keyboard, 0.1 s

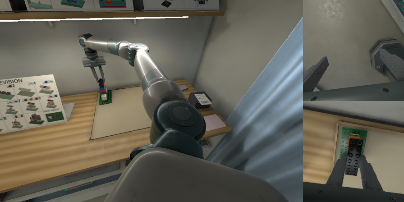R -368 422 702, 0 100 -1, 96 0 28, 31. L -567 155 -418, 0 100 0, 30 0 95, 128. Base. Head -72 41. Camera 579, 0 66 75, 100 0 0

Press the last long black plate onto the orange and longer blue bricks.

R> f1 x30
